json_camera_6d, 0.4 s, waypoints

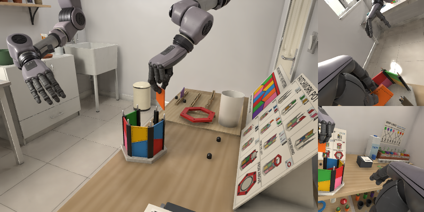R -333 -37 691, 44 83 33, 43 13 -89, 96, tips 15 -12 123, 26 105 124, 5 106 125, -16 106 122, -40 102 103. L 4 -56 658, -4 92 38, 93 -11 35, 0, tips 15 -40 124, 21 -54 125, 5 -53 126, -12 -43 56, -28 -41 51. Base. Camera 426, 2 -92 -39
{"right": {"position": [-0.333, -0.037, 0.691], "rotation": [0.784, -0.541, 0.304, 0.434, 0.127, -0.892], "gripper": 0.096, "thumb": [0.015, -0.012, 0.123], "index": [0.026, 0.105, 0.124], "middle": [0.005, 0.106, 0.125], "ring": [-0.016, 0.106, 0.122], "little": [-0.040, 0.102, 0.103]}, "left": {"position": [0.004, -0.056, 0.658], "rotation": [-0.359, -0.369, 0.857, 0.932, -0.105, 0.346], "gripper": 0.000, "thumb": [0.015, -0.040, 0.124], "index": [0.021, -0.054, 0.125], "middle": [0.005, -0.053, 0.126], "ring": [-0.012, -0.043, 0.056], "little": [-0.028, -0.041, 0.051]}, "base": [0.000, 0.000, 0.000]}

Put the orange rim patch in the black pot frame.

{"right": {"position": [-0.332, -0.037, 0.691], "rotation": [0.780, -0.545, 0.307, 0.432, 0.113, -0.895], "gripper": 0.096, "thumb": [0.015, -0.012, 0.123], "index": [0.026, 0.105, 0.124], "middle": [0.005, 0.106, 0.125], "ring": [-0.016, 0.106, 0.122], "little": [-0.040, 0.102, 0.103]}, "left": {"position": [0.006, -0.049, 0.664], "rotation": [-0.319, -0.366, 0.874, 0.946, -0.067, 0.317], "gripper": 0.000, "thumb": [0.017, -0.056, 0.118], "index": [0.020, -0.046, 0.122], "middle": [0.005, -0.046, 0.122], "ring": [-0.012, -0.043, 0.056], "little": [-0.028, -0.041, 0.051]}, "base": [0.000, 0.000, 0.000]}
